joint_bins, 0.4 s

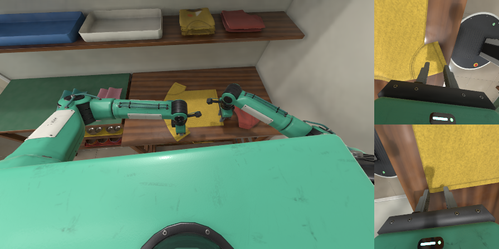R joints 28 45 -49 113 50 -95 -37, 469 -250 823, 0 0 -100, 100 -4 0, 35. L joints 62 19 -98 109 60 -83 1, 407 -5 821, 0 0 -100, -100 4 0, 35. Torso joints 705. Base. Camera 117 -8 1476, 44 -5 -89, -11 -99 0

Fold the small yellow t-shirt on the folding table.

123 125 124 118 121 139 124 81 124 127 121 119 123 138 126 81 128 128 128 128
